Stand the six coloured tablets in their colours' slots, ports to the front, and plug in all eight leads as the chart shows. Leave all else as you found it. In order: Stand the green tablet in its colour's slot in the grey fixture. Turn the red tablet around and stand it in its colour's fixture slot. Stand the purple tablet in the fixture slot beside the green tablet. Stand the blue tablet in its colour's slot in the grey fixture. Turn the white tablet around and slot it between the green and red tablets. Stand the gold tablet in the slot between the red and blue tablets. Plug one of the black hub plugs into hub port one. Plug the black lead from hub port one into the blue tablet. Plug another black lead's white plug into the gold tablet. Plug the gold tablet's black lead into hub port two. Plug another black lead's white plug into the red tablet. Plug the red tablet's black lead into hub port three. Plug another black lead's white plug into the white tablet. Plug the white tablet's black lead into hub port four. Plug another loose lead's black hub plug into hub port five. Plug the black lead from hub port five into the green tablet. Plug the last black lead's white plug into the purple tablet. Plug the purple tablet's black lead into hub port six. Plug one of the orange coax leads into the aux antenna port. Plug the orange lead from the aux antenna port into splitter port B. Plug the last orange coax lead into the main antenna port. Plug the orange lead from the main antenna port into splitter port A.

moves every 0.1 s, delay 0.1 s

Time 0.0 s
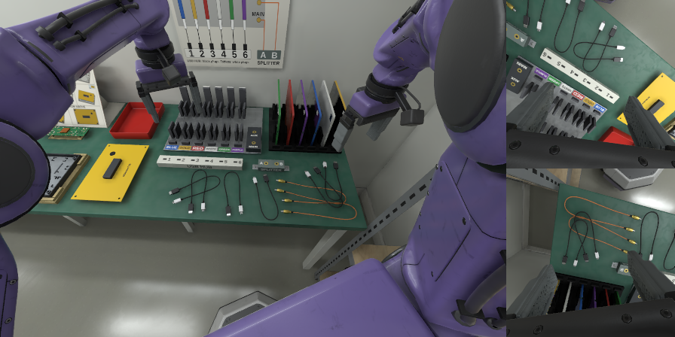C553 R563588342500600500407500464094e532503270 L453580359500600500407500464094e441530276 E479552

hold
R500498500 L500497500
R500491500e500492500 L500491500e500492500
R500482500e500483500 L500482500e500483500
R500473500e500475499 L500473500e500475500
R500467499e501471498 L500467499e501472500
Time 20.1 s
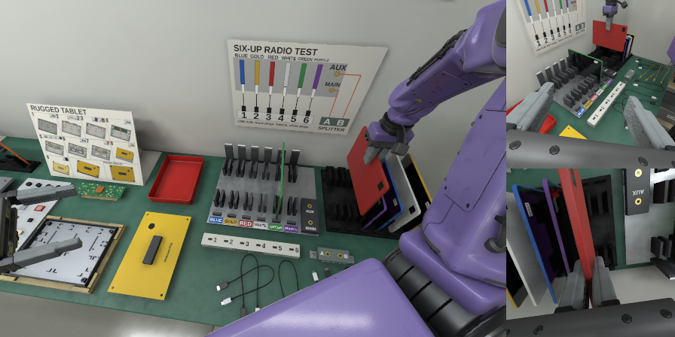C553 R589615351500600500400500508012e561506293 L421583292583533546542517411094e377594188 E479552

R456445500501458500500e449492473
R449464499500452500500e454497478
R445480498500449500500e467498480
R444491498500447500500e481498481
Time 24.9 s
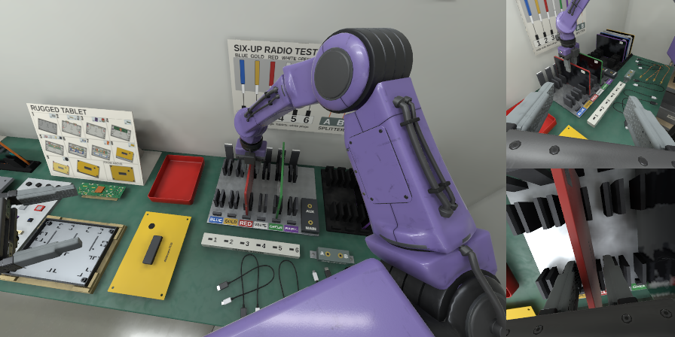C553 R499645364500600501599500486034e534530316 L421583292583533546542517411094e378594188 E479552

R500493500500500500500
hold
hold
hold
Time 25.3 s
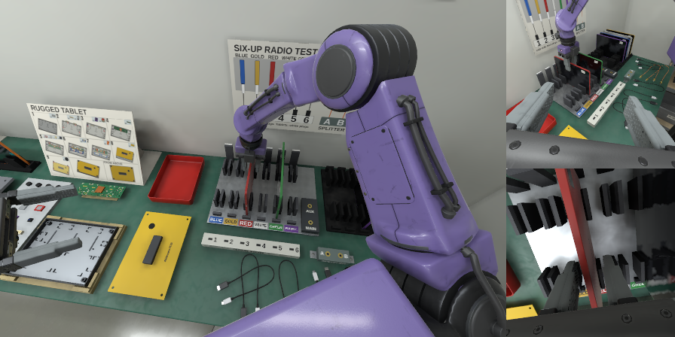C553 R499643364500600501599500486034e534529315 L421583292583533546542517411094e378594188 E479552

hold
R500488500
R500475501
R501457501500501500500
R505446499500505500500
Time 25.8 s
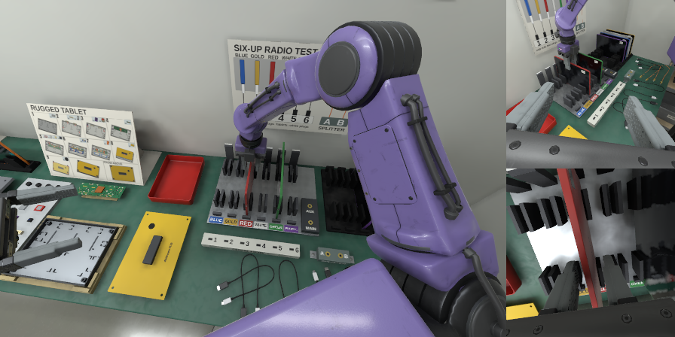C553 R499640364500600501599500486034e535527314 L421583292583533546542517411094e378594188 E479552

R519445496500517500500
R535452494500531500500e517467470
R550468493499543500500e515471472
R558482493499550500500
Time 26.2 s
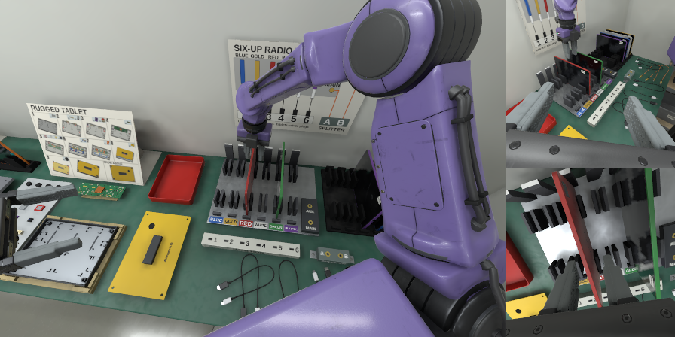C553 R504625364500600501596500473034e540518307 L421583292583533546542517411094e378594188 E479552

R562493493499554500500
R563499492499555500500
R563501491499555500500
R563502490499554500500
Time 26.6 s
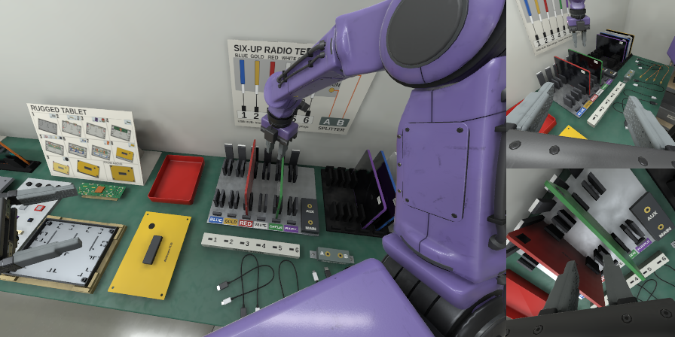C553 R521620361500600501569500427034e544512300 L421583292583533546542517411094e378594188 E479552

R563502490499554499500e503493489
R563503490500554499500e502495492
R563502492500554499500e501497495
R563502493500554500505e504498498
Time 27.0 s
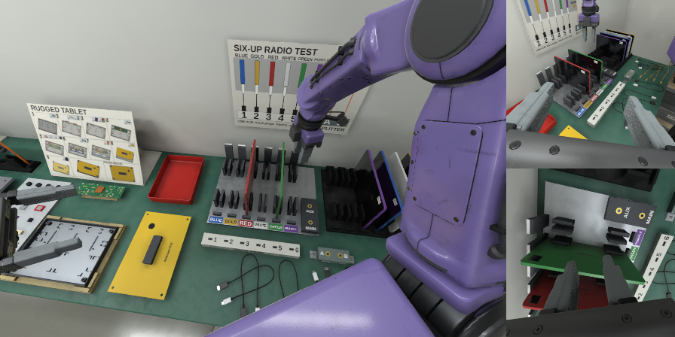C553 R541621359500600500518500402034e546509297 L421583292583533546542517411094e378594188 E479552

R563502494500554500500
R563503492500554500503
R562502492500554499500
R562501491500554499500
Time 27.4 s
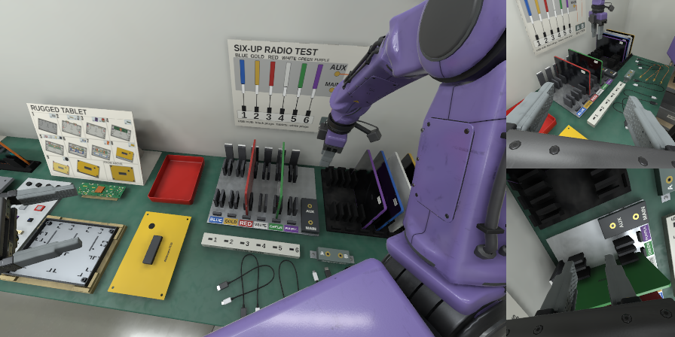C553 R560622356499600500461500408037e548509297 L421583292583533546542517411094e378594188 E479552

R562501491499554500500
R562501491500553500500
R561502492500553500500e509509514
R559503492500551499503
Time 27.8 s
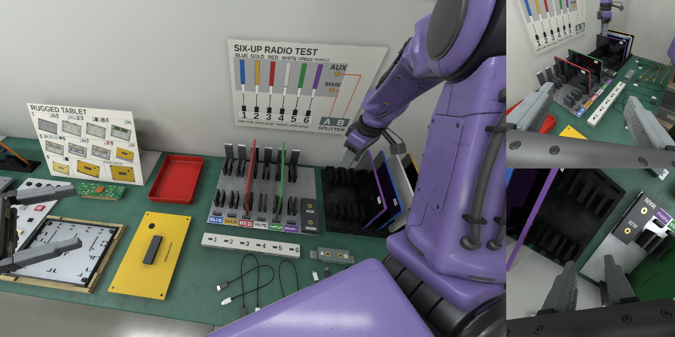C553 R579622354499600500417499444037e551510299 L421583292583533546542517411094e378594188 E479552

R554503492500547499500
R547503494500540499500
R536502495500531500500
R526502497500522500500
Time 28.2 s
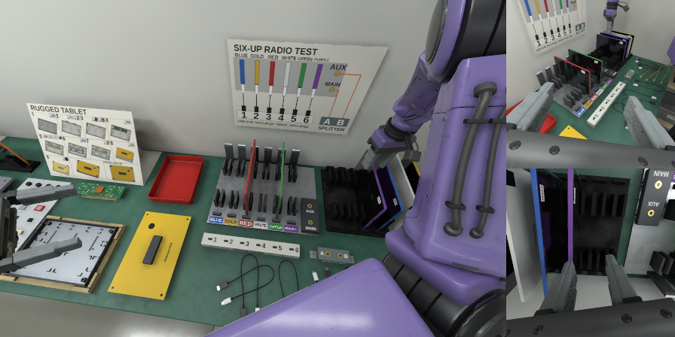C553 R596623351499600500400499493040e554513304 L421583292583533546543517411094e378594188 E479552

R516501498500513500500
hold
hold
hold
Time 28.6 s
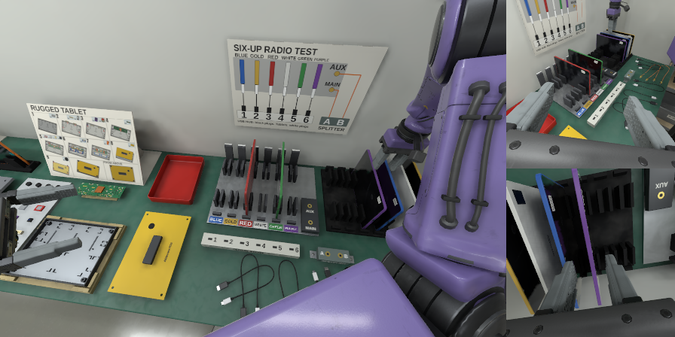C553 R602623350499600500401499512040e557514306 L421583292583533546542517411094e377594188 E479552

hold
hold
R500511499500500499503
R499523499500501499494
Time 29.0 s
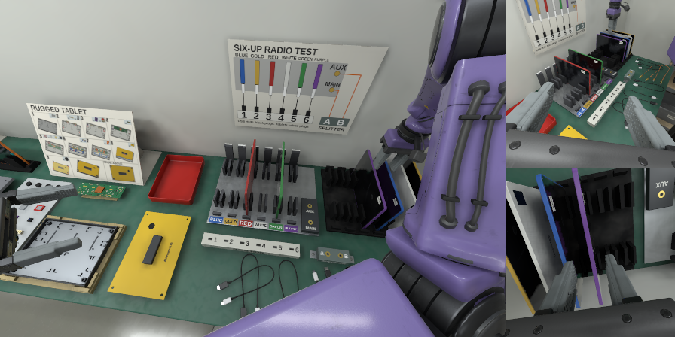C553 R603624350500600500401500513043e557514306 L421583292583533546542517411094e378594188 E479552

R498537498
R499545498500501500496
R500545498e512520520
R501541498
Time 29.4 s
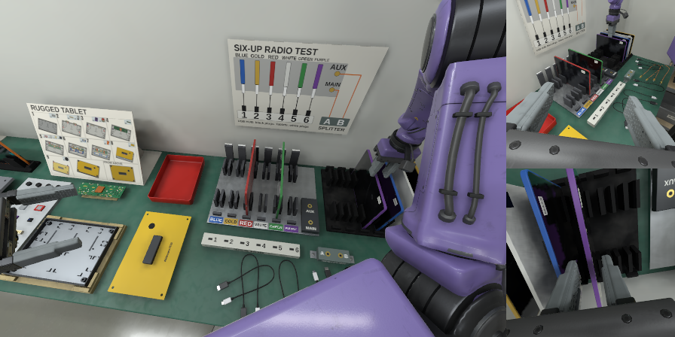C553 R602634350500600500401500514031e559518310 L421583292583533546543517411094e378594188 E479552

R500531498
R499522499
R499513500
R500506500500500500503
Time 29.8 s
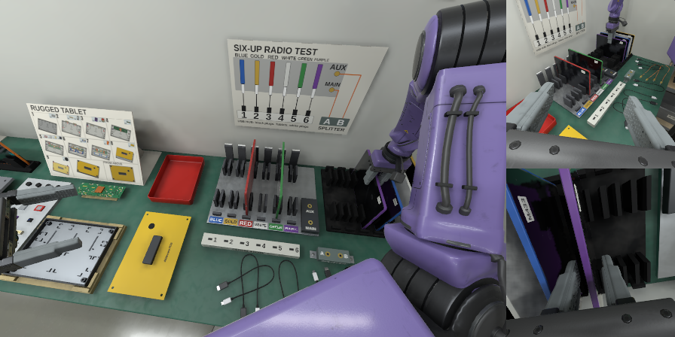C553 R602644349500600500401500514031e562523314 L421583292583533546542517411094e378594188 E479552

R500502500
R500500500500500500466
R500500500
hold
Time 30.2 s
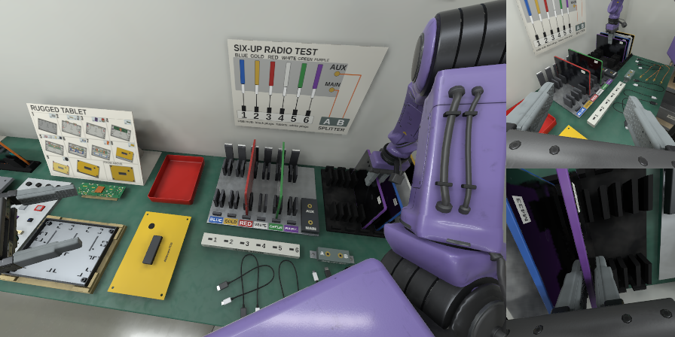C553 R602645349500600500401500514011e563524315 L421583292583533546542517411094e378594188 E479552

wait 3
R500493500
R500485500
R501471501
R500458500
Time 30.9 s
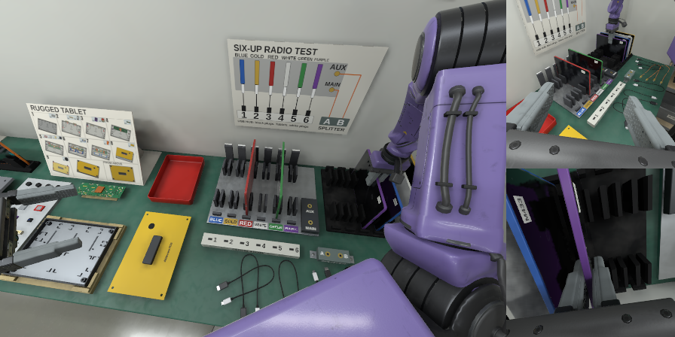C553 R602644349500600500401500514012e562524314 L421583292583533546542517411094e377594188 E479552

R496443500
R489434500
R471440500e462473468
R452453501
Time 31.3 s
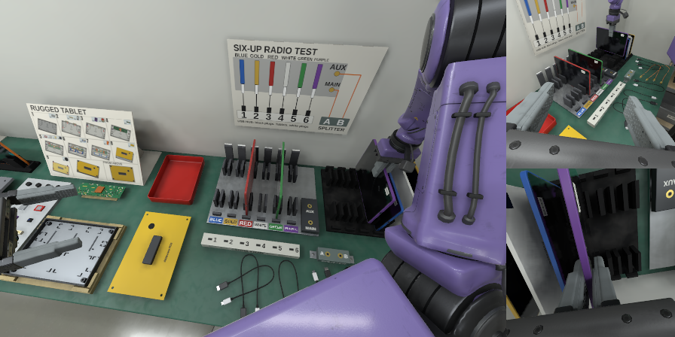C553 R601627350500600500401500514012e555514305 L421583292583533546542517411094e377594188 E479552

R435471503
R426484505
R422492507
R420496507e454502480
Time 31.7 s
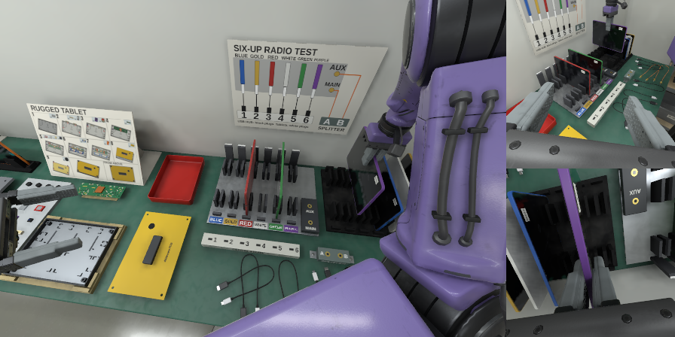C553 R585618351500600500401500514012e544511299 L421584292583533546542517411094e378594188 E479552

R420500509e458505483
R421505510e470505487
R425510510e484502493
R431513508e494501497
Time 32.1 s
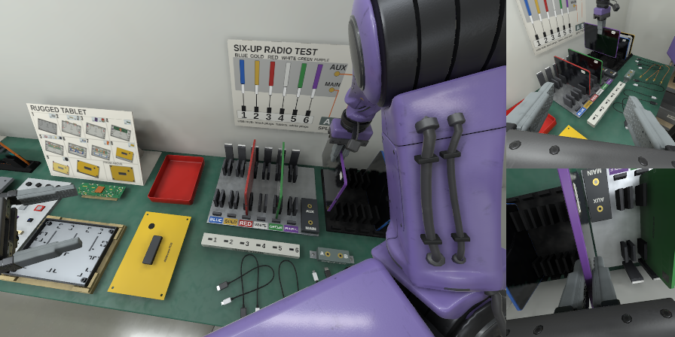C553 R561617354500600500401500514012e531512294 L421583292583533546542517411094e378594188 E479552

R444515506e499502502
R458515503e499504505
R474511502
hold
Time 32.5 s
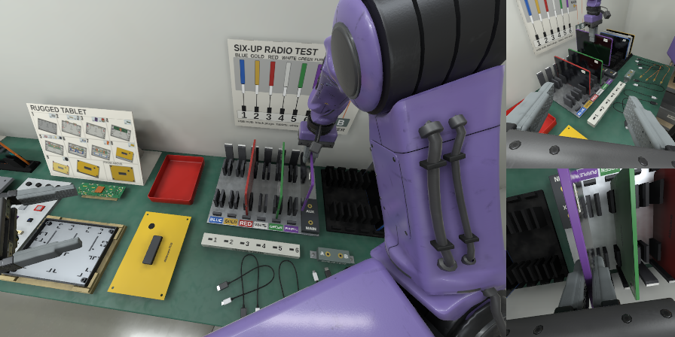C553 R543622356501600500401501514012e529512294 L421583292583533546542517411094e378594188 E479552

hold
hold
R500499499
hold
R500500500
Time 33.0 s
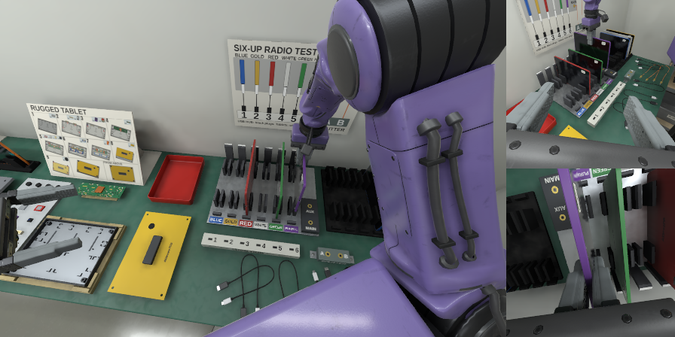C553 R540624356500600500401500514012e529513295 L421583292583533546542517411094e378594188 E479552

R499507501
R499515502499500500500
R499526503
R500533502
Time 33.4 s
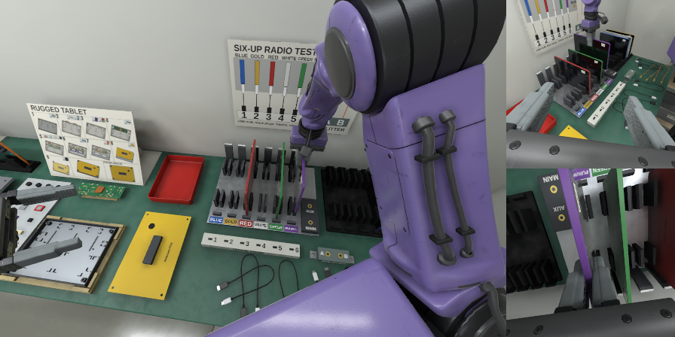C553 R539627357500600499401500514012e529514296 L421583292583533546542517411094e378594188 E479552

R500536502
R500535501
R500529500
R500524500
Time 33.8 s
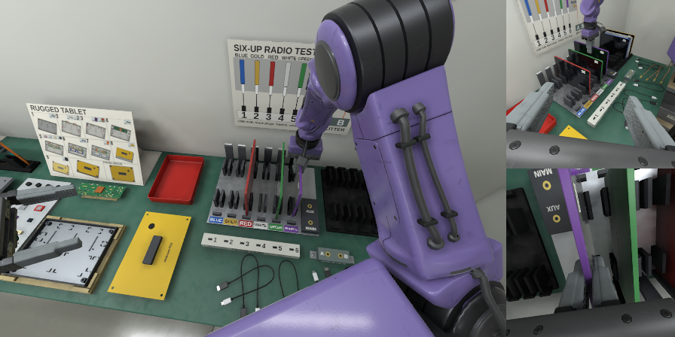C553 R539639357500600499401500514012e529520305 L421583292583533546543517411094e378594188 E479552

R500518501
R500515501
R500509500
R500505500500500500500
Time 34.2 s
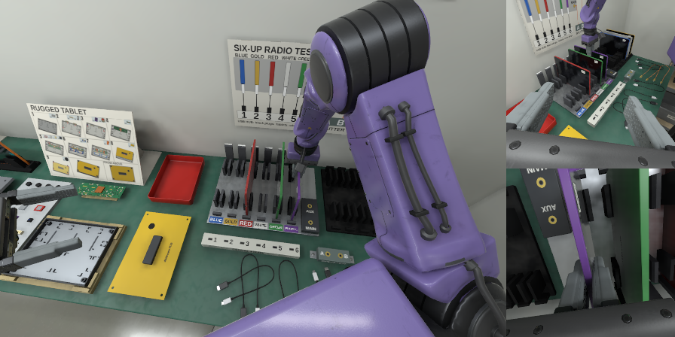C553 R539645358500600499401500513012e529523308 L421583292583533546543517411094e378594188 E479552

hold
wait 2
R500501501499500500516
R500499501500500500522
R500496500
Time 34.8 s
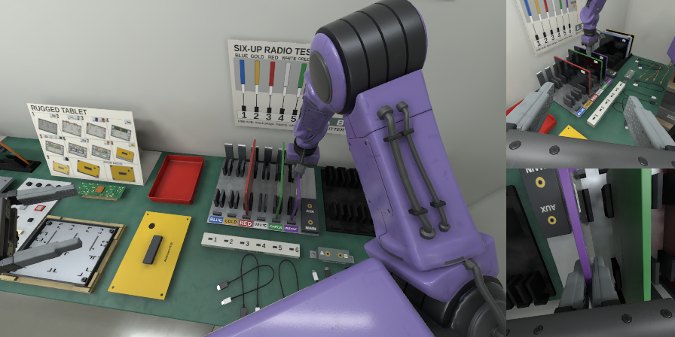C553 R539645358500600499401500513026e530524309 L421583292583533546542517411094e378594189 E479552

R500493500
R500493499
hold
R500498499
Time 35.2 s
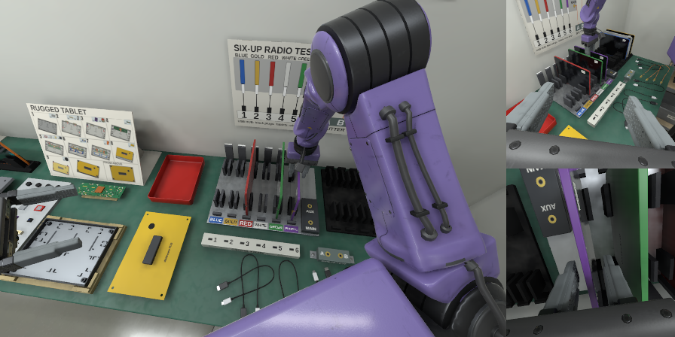C553 R539644358500600499401500513034e529523307 L421583292583533546542517411094e378594188 E479552

hold
hold
R500489500
R500476500
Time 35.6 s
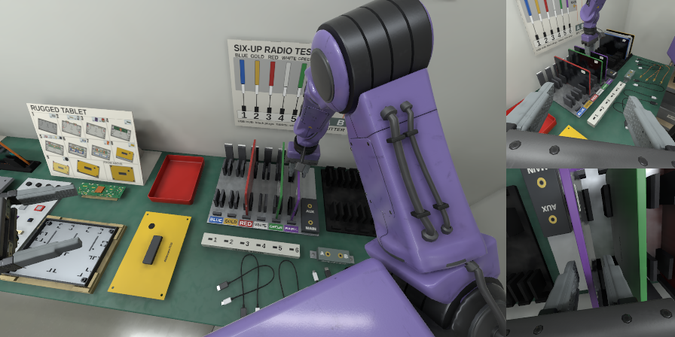C553 R539643358500600499401500513034e529522307 L421583292583533546542517411094e378594188 E479552

R502459500e498481477
R508447499e501476471
R528446497e511475473
R549454495499500500505e523476480
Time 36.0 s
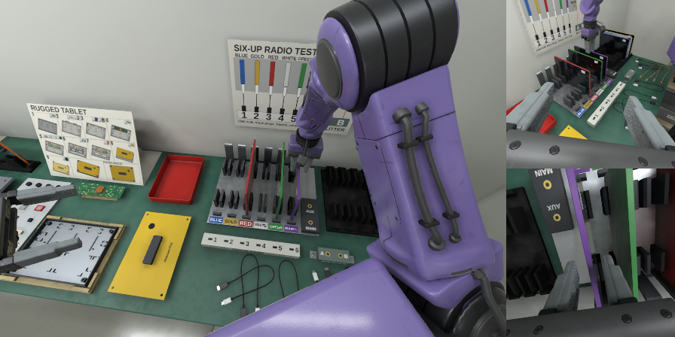C553 R540633358500600499401500513034e529518302 L421583292583533546542517411094e378594188 E479552

R568469492e533481491
R579483491e538487499
R583493489500500500500e541491505
R585499489e543495508
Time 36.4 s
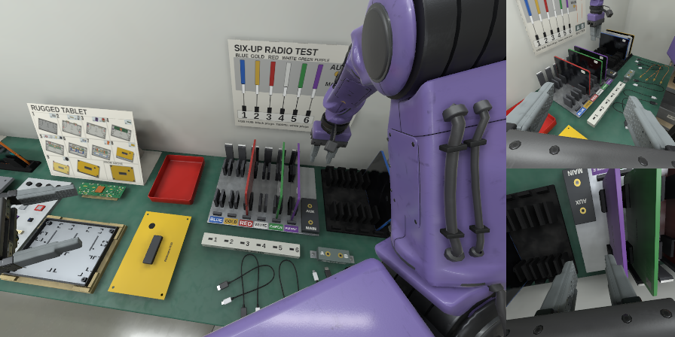C553 R557621356500600499401500513039e538511297 L421583292583533546542517411094e378594189 E479552

R585502489
R585504489
R585505490
R583505491500500499504
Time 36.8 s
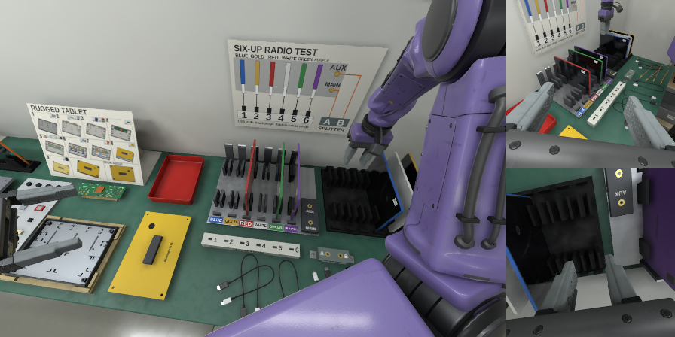C553 R582621353499600499401499513039e552510300 L421584292583533546543517411094e378594188 E479552

R575504492
R564503493500499499497
R548501494
R534501496
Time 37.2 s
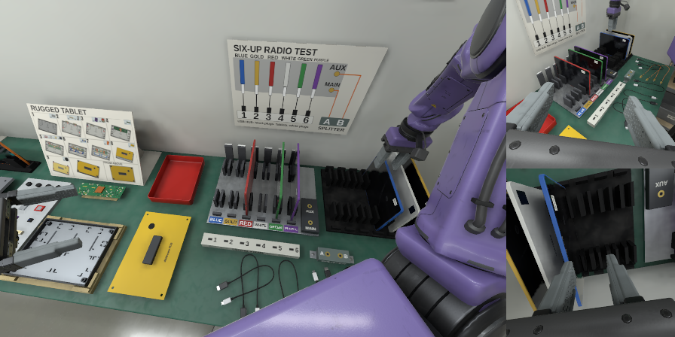C553 R608623350499600499401499513040e568513302 L421583292583533546543517411094e377594188 E479552

hold
R510501499
hold
hold
